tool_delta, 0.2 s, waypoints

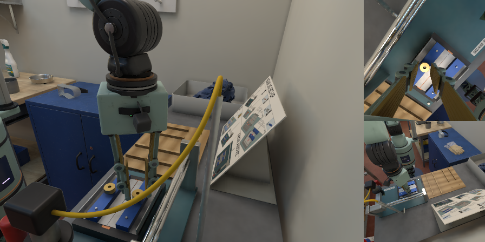R -83 356 373, 0 100 0, -97 0 -25, 34. Camera 439, 2 44 90, 100 -5 0

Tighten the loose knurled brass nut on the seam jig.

R500501501500500459500
